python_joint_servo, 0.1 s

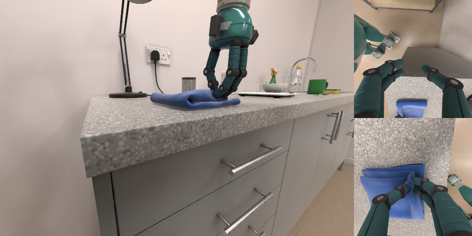R joints 121 44 -69 95 96 -93 -145, 506 -1 946, 8 8 -99, -72 -69 -11, 3, tips 0 -14 147, 12 6 148, -12 5 148. L joints 139 111 -71 138 -50 104 107, 282 298 1036, 0 0 -100, 71 70 0, 36, tips 0 27 145, 12 -26 146, -12 -26 147. Torso joints 375. Camera 185 22 950, 95 23 -22, 24 -97 0
right.servo_j([2.107, 0.768, -1.196, 1.653, 1.677, -1.619, -2.535])
right.gripper.move(0.003)
right.move_thumb(0.000, -0.014, 0.147)
right.move_index(0.012, 0.006, 0.148)
right.move_middle(-0.012, 0.005, 0.148)
left.servo_j([2.422, 1.946, -1.236, 2.415, -0.866, 1.820, 1.871])
left.gripper.move(0.036)
left.move_thumb(0.000, 0.027, 0.145)
left.move_index(0.012, -0.026, 0.146)
left.move_middle(-0.012, -0.026, 0.147)
torso.move(0.375)

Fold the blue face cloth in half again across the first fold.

right.gripper.move(0.000)
right.move_thumb(0.000, -0.002, 0.143)
right.move_index(0.012, -0.001, 0.144)
right.move_middle(-0.012, -0.003, 0.144)
left.move_thumb(0.000, 0.027, 0.146)
